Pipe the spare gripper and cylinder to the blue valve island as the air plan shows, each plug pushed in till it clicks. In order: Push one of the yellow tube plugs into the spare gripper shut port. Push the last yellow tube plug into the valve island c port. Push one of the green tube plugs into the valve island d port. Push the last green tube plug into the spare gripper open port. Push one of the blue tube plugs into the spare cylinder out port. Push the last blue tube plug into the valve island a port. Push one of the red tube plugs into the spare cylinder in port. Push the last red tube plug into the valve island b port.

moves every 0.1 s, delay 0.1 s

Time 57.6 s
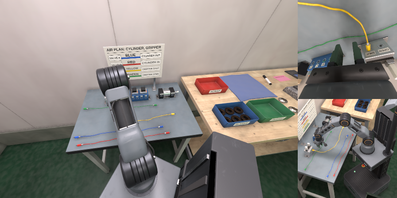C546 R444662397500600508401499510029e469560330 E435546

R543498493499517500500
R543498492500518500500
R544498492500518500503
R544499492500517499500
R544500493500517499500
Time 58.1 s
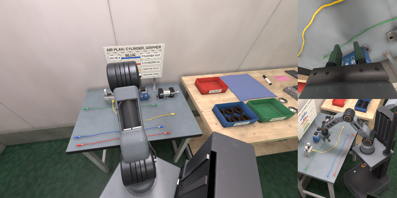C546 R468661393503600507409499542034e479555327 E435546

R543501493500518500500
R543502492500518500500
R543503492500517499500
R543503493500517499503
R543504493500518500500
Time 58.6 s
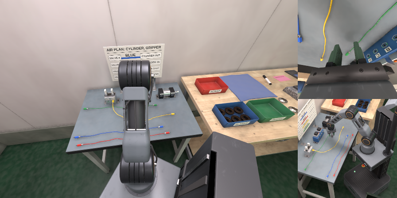C546 R492662389505600506428499570034e489553325 E435546

R543504492499518500504
R543505492499518499500
R543506493500517499500
R543506493500517499500
R542506493500517500500
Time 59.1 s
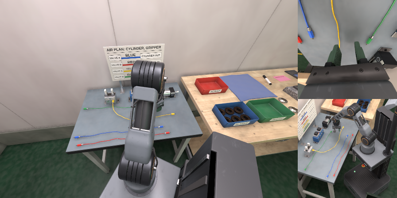C546 R516664385507600503455500589038e499554326 E435546

R541506493500517500500
R537505494500516499500
R528503495500511499500
R517502497500507499500
R508501498
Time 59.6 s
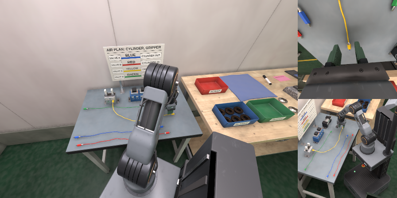C546 R537667382507600501483500599038e509557326 E435546

R502500500500501500500
hold
hold
R500500500
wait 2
R500505501500500500497
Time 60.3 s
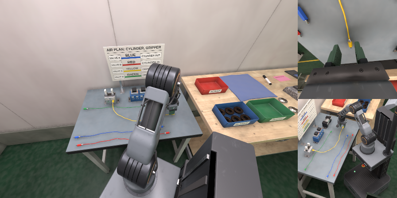C546 R539667381508600501486500599038e510557327 E435546

R501511502500500500489
R503518504
R504522504500500500493
R502520503
R501515501
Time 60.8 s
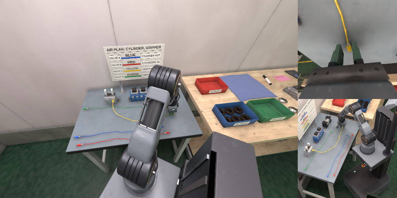C546 R540674383508600501486500599026e512562331 E435546

R500511500
R500509500
R500505500
hold
hold
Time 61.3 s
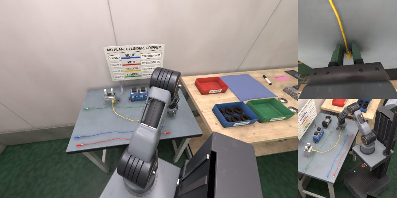C546 R540680383508600501486500599026e514565334 E435546

R499502500500501500474
hold
hold
hold
R500502499
hold
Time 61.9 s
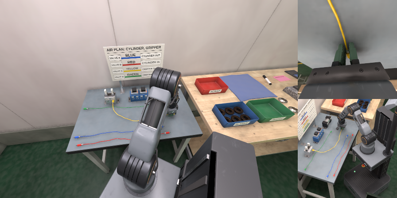C546 R540680384508600501487500599013e513565333 E435546

hold
hold
R500496499499497500500
R499489499499494500500
R497480501500490500500
R494476502500487500500
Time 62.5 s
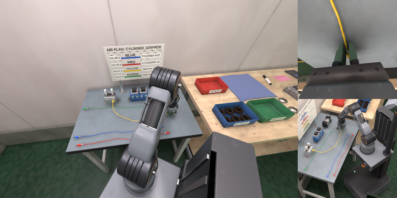C546 R540677383507600501481500598012e513564332 E435546

R490478504500484500500
R487484506500483500500
R484489507500483500500
R483492507500482500500
R482494506500482500500
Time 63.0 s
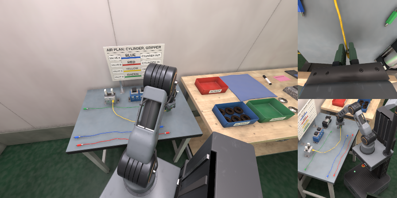C546 R533667386507600504452500588012e508558328 E435546

R481495506500483500500
R481495507500483501500
R481495508500482501500
R481496508500482500500
R480497508500483500500
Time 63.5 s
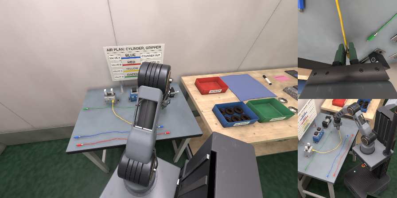C546 R522665390505600506425500566012e503556328 E435546

R480498508500483500500
R479498508500483500500
R478499508500482501500
R477500508500482501500
R477501508500483500500
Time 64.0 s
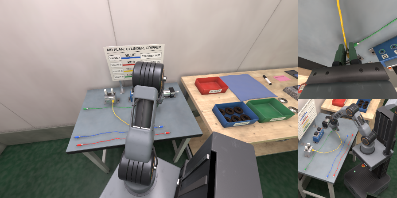C546 R511664394503600507407500538012e498556329 E435546

R477501509500483500500
R478502510500482500500
R478503510500482501500
R478505511500483501500
R480507511500483500500
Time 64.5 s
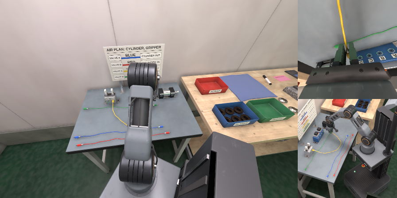C546 R498665399500600507400500505012e493558332 E435546

R485507510501486500500
R489506508501490500500
R495503505500494500500
hold
hold
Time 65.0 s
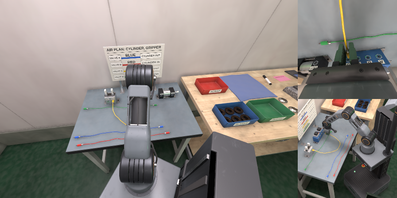C546 R492668403499600507401500485012e491562336 E435546

hold
hold
R495502502
R489504505
R484506508
R483507510
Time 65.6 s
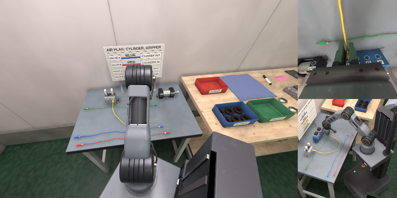C546 R490669405499600507401500486012e489563337 E435546

R488505510
R495502509
R499500508
R499499508
R499499509
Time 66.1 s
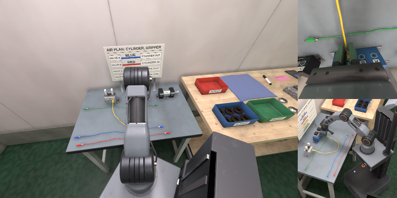C546 R485671409499600507401500485012e487567340 E435546

R499499510
R499499511
R499499512
hold
hold
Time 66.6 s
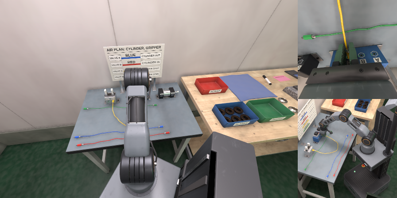C546 R484671412499600505401500486012e487569343 E435546

R500499506
R500499503
R501499500
R501499498
R501499497
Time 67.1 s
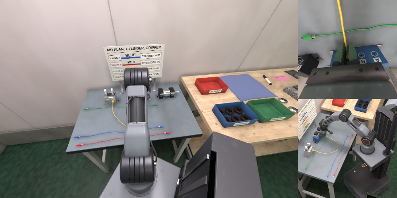C546 R484671411499600507401500486012e487568341 E435546

hold
hold
R501499497500500500514
hold
hold
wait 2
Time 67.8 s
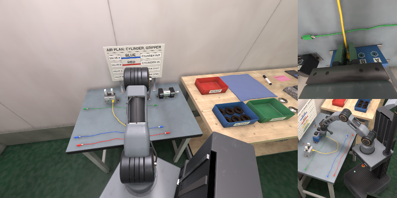C546 R484671411499600507401500485018e487568341 E435546

hold
hold
hold
R500494499
R501488497500502500500
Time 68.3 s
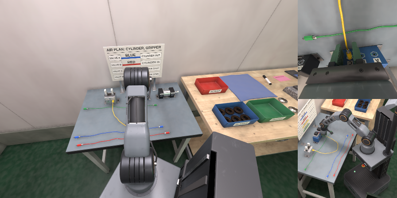C546 R484670411499600507401500485026e487568341 E435546

R504485496500507500500
R507485495500512500503
R509489496500515500500
R509493497500517500504
R509497498500518500500
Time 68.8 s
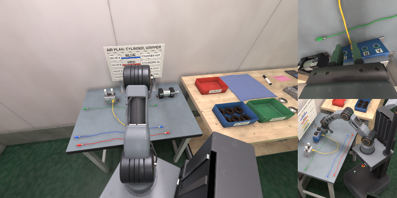C546 R488663409500600508400500505030e488563337 E435546

R509498499500517500500
R509498499500517500500
R509499499500518500503
R509500498500518500500
R509500498500518500500
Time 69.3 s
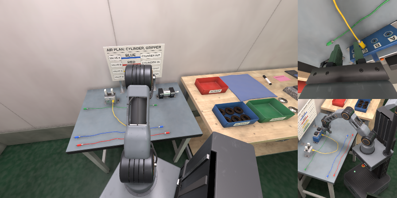C546 R493663408502600508407499538033e490562336 E435546

R509500499500517499500
R509501499499517499500
R508502499500518500500
R508502499500518500504
R508502498500517500500
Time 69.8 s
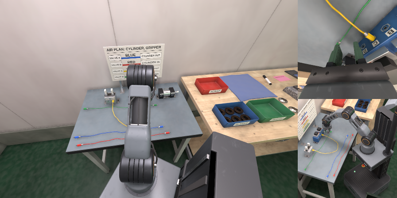C546 R497663407505600506425500566033e491562336 E435546

R508503499500517500500
R509504499500517500500
R509504499500518500500
R508503498500518500500
R508503498500518500500
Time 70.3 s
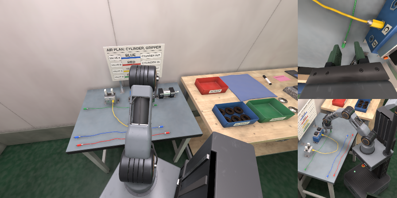C546 R502665407507600504451500587037e493564337 E435546

R508504499500517499500
R508504499500517499503
R507503499500516500500
R507503499500514500500
R504502499500508500500
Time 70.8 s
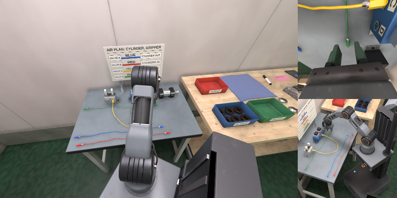C546 R506667406508600501481500598038e495565338 E435546

hold
hold
R500500500500500500500
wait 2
R500505500500501500495
R500511501500502500487
R499518501500504500500
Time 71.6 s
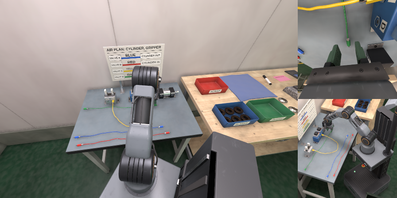C546 R507668406508600501486500599040e496566339 E435546

R499522501500505500486
R500520501500504500500
R500515501
R500511500
R500509500
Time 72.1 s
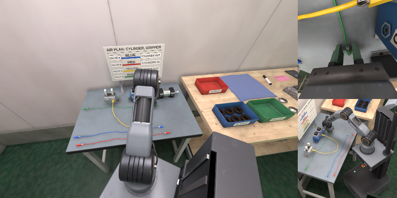C546 R507678406508600500493500600026e496571343 E435546

R500505500
hold
R500502500500500500474
hold
hold
hold
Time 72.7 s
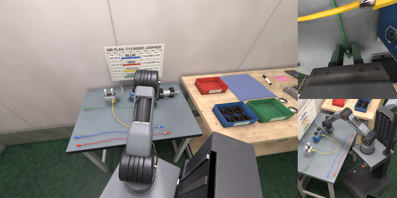C546 R507680407507600501493500600026e496573344 E435546

hold
hold
hold
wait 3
R500497499499494499500
R500491499499488500500
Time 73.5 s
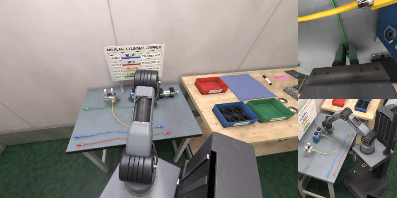C546 R507680407507600501493500600012e496573344 E435546

R500484500500485500500
R500482500500483500500
R499484500500482500500
R499486500500481500500
R500489500500481500500
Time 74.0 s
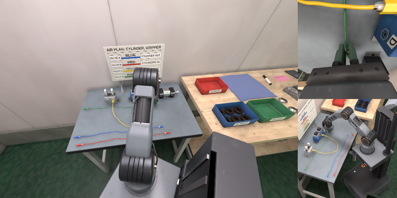C546 R507673406508600503465500594012e496568341 E435546

R500491500500482500500
R499492499500482501500
R498492499500482501500
R499494499500482500500
R499495499500481500500
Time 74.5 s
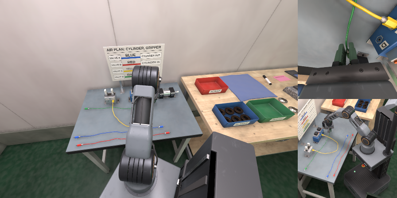C546 R506667406506600505435500576012e496564338 E435546

R498495499500481500500
R498495499500482500500
R498496500500482500500
R499496499500481500500
R499496498500481500500
